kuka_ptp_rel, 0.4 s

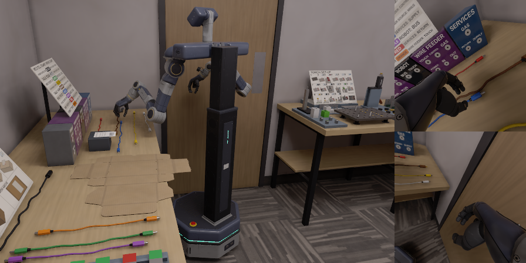R joints 87 47 -85 131 52 -82 26, 381 -199 173, -4 21 -98, 98 17 0, 28, tips 15 25 124, 23 69 125, 6 68 125, -10 40 66, -21 39 60. L joints 64 24 -67 102 -13 -91 66, 474 366 69, 10 2 -99, -47 -88 -7, 22, tips 15 -28 125, 24 -66 126, 6 -66 126, -10 -41 66, -21 -39 59. Torso joints 651. Base. Camera -1286 1264 667, 69 -63 -35, -67 -74 2

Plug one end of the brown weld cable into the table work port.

R: PTP_REL {A1 -0.07, A2 0.01, A3 0.02, A4 -0.03, A5 -0.02, A6 -0.01, A7 0.04}
R: GRIP(28.6)
L: PTP_REL {A1 -3.31, A2 1.14, A3 1.09, A4 -3.30, A5 -1.10, A6 -1.03, A7 4.31}
L: GRIP(22.6)
